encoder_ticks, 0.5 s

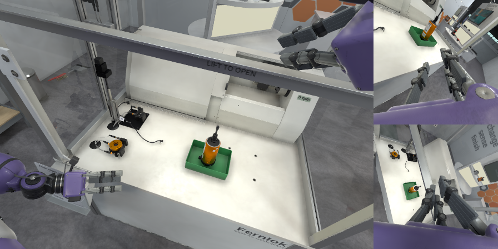R joints 106 109 -36 84 -57 89 -51, 460 -398 1596, 71 43 -56, 70 -44 56, 4. L joints 44 74 -72 142 -37 -25 -38, 382 2 1038, 52 -81 -27, -40 -51 76, 36. Torso joints 517. Camera 97 -299 1731, 69 14 -71, 29 -95 10
3256,3283,1639,3006,1396,3059,1471,4,2553,2890,1227,3665,1627,1762,1618,36,517

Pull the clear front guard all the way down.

3202,3429,1464,3166,1512,2863,1361,7,2554,2890,1227,3664,1627,1763,1619,36,517
